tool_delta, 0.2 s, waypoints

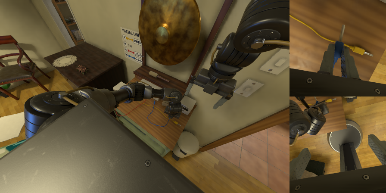R 242 331 251, 0 100 0, 79 0 -61, 110. L 215 718 371, 13 97 22, 87 0 -49, 14. Base. Camera 797, 0 78 62, 100 0 0

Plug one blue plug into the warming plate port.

R500500500 L504494502501500497486 B500500500
